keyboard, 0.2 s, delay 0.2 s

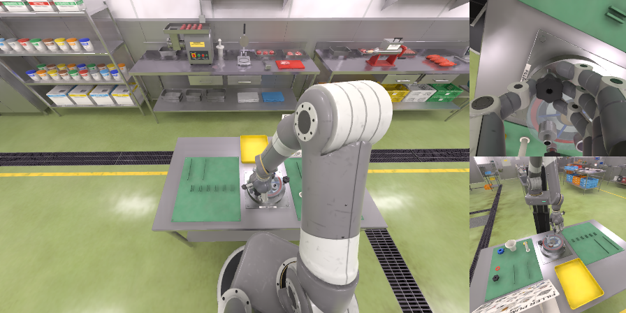R 127 794 357, 0 100 0, -35 0 94, 31, tips 0 -26 176, 30 20 177, 0 29 179, -30 20 177. Base. Camera 911, 0 80 60, 100 0 0

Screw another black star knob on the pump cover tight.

> w1 e20 x15
